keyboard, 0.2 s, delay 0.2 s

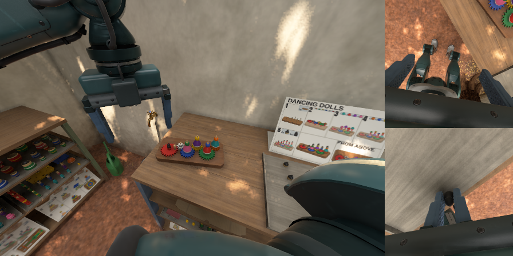R 417 521 95, -8 99 -7, 62 0 -78, 16. L -112 174 217, 0 100 0, 92 0 39, 110. Base. Camera 550, 0 62 78, 100 0 0

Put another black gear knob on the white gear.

R> a9 r26 w17 q2 x7
